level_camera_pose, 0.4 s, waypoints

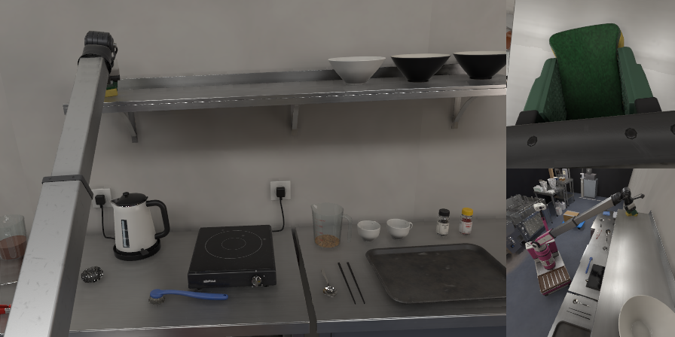R -507 161 1417, -22 77 60, 94 0 33, 47. Camera 804, -1 32 95, 100 4 0
R373540604478577560594500533047

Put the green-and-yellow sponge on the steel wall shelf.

R373543604479577561594500533045
